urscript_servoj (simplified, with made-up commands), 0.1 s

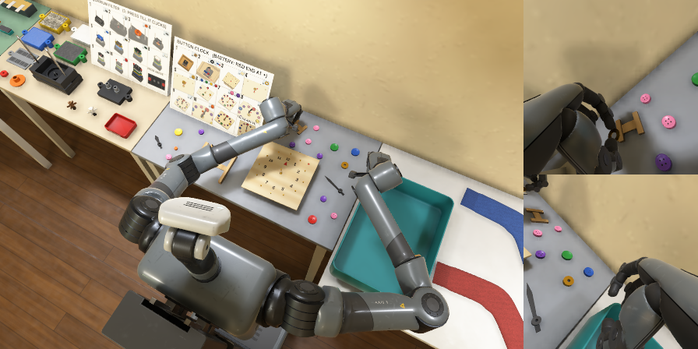R joints 41 71 -47 114 53 -57 42, 612 -235 145, 0 1 -100, 97 23 0, 18, tips 17 23 108, 26 70 109, 6 44 75, -13 40 67. L joints 44 25 -38 79 23 -69 39, 711 106 87, 1 0 -100, -100 9 -1, 4, tips 17 -30 108, 25 -58 109, 6 -44 67, -13 -41 59. Torso joints 608. Base. Camera -41 -221 1283, 38 24 -89, 48 -88 -4
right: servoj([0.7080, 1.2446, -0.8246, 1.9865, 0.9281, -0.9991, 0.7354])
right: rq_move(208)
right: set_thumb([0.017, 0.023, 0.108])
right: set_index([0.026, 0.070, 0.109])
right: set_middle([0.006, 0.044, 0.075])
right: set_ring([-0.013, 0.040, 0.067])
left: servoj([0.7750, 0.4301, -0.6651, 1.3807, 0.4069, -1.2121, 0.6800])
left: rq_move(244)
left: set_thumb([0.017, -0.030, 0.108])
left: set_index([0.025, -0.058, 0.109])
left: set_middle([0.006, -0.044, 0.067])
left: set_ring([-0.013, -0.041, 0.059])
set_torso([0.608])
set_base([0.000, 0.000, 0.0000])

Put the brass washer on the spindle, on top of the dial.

right: servoj([0.7079, 1.2449, -0.8247, 1.9870, 0.9270, -0.9995, 0.7361])
right: rq_move(207)
right: set_thumb([0.017, 0.022, 0.107])
right: set_index([0.026, 0.070, 0.108])
right: set_middle([0.006, 0.044, 0.076])
left: servoj([0.6542, 0.4899, -0.6505, 1.6601, 0.4255, -1.3086, 0.6409])
left: rq_move(255)
left: set_thumb([0.018, -0.034, 0.106])
left: set_index([0.024, -0.054, 0.107])
left: set_middle([0.006, -0.044, 0.066])
left: set_ring([-0.013, -0.042, 0.058])
set_base([0.000, 0.000, -0.0001])
